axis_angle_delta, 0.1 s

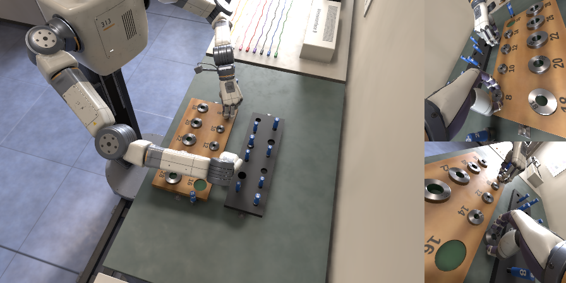R 615 -71 20, 0 0 -100, -33 94 0, 38, tips 15 19 124, 24 72 125, 6 72 125, -10 40 63, -21 39 57. L 462 152 35, -1 -1 -100, -81 59 0, 25, tips 14 -26 125, 24 -66 126, 7 -67 125, -10 -42 56, -22 -42 51. Camera 921 -539 1009, -35 46 -82, 80 61 0

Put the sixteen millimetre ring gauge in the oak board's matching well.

right position: 0.0 0.0 0.0; gripper: 2.3; thumb: 0.1 1.4 -0.2; index: 0.0 -0.6 -0.1; middle: 0.0 -0.6 -0.2; ring: 0.0 0.0 -0.2; little: 0.1 0.0 -0.2
left position: -0.1 0.0 0.0; gripper: 3.1; thumb: 0.0 0.4 0.0; index: 0.0 -0.4 0.0; middle: 0.0 -0.4 0.0; ring: 0.0 0.0 0.0; little: 0.0 0.0 0.0
